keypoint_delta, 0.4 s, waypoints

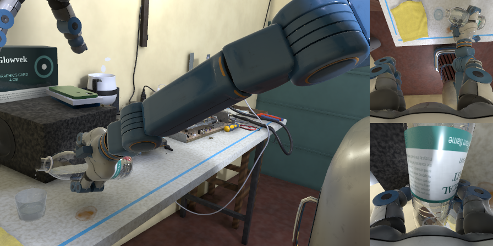R -199 296 638, -62 60 50, 28 77 -58, 49, tips 0 -35 115, 14 36 117, -16 36 117. L -209 27 464, 0 100 0, 54 0 84, 115, tips 0 72 116, 15 -71 117, -15 -71 117. Camera 377, 2 27 96, 100 -8 0

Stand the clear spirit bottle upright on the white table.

R552480559473492465439454461t500514495i501486496m501488497 L500500500
